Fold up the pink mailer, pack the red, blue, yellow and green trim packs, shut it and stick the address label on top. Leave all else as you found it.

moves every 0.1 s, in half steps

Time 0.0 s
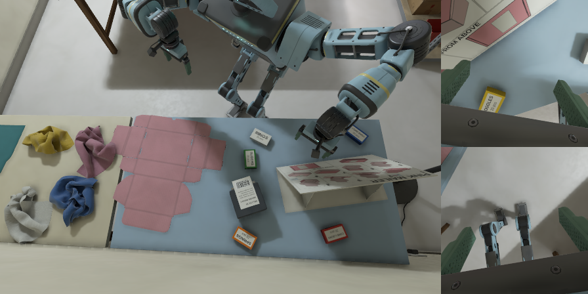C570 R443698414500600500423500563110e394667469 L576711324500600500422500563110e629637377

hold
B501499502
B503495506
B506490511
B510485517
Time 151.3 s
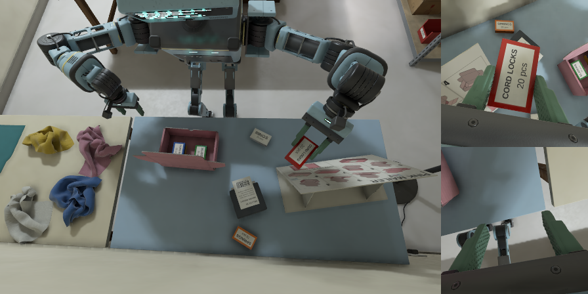C570 R395710363500600500400500508070e333663409 L550655301458578453426500567050e591659385

hold
hold
hold
hold
hold
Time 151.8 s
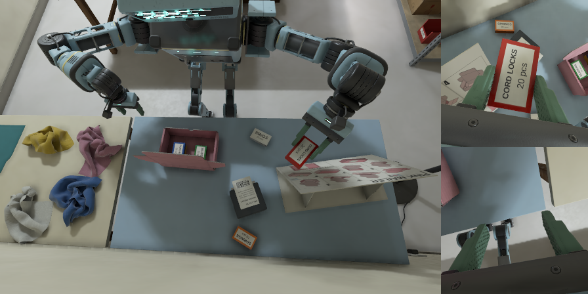C570 R395710364500600500400500508070e333663409 L550655301458578453426500567050e591659385

L464518516500494500500
L428536531500488500500
L418544539500486500500
L421542538500486500500
L419544537501488501500e501502501
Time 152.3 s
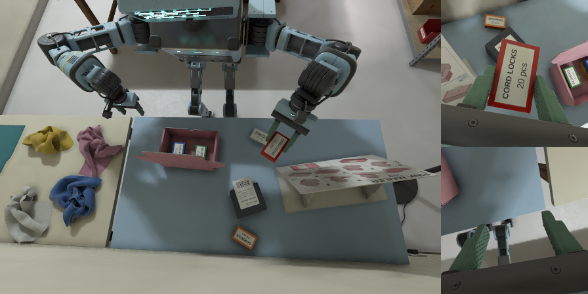C570 R395710364500600501400500508070e333663409 L531664310464578448418501558050e594663387

L418544536501488501500
L415542536500486500500
L415542536500486500500
L415542536500486500500
L417544537501486501500
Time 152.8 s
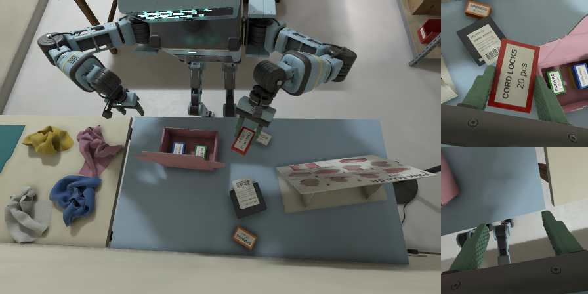C570 R395710363500600500400500508070e333663409 L508676319471578444411500546050e589663382

L418548536501486501500e462492465
L419550531500486500500
L422550526500486500500
L426556518500484500500
L428562510500482500500
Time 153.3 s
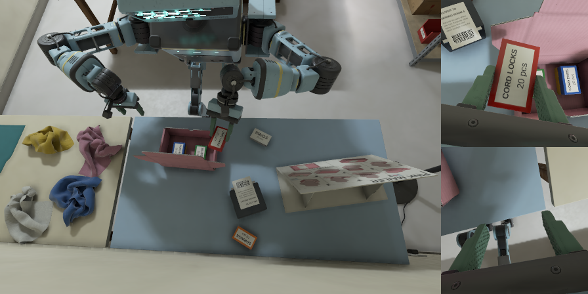C570 R395710363500600501400500508070e333663409 L487691326480578440406500533050e575662370

L428566504500480500500e420510454
L431570498500478500500e418516457
L432574497500478500500e414522461
L432574497500480500500
L438568497500482500500
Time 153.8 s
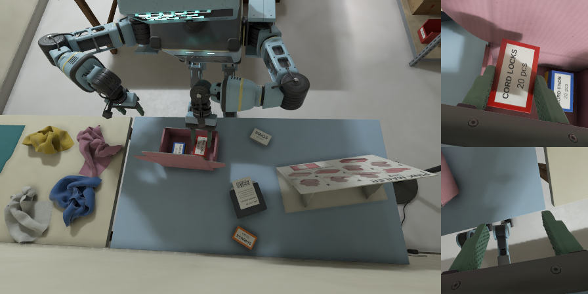C570 R395710363500600501400500508070e333664408 L468711326492578438401501513050e551667359

L462540497499488501500
L489514500
hold
hold
hold
hold
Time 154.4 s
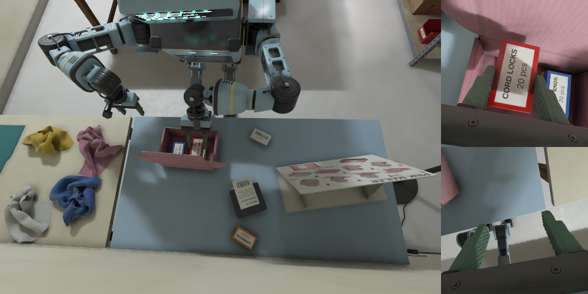C570 R395710363500600500400500508070e333663409 L465714326494578437400500510050e545670357

L495534490
L495568482e490534496
L498584485e494542497
L500580492e496542499
L501560499
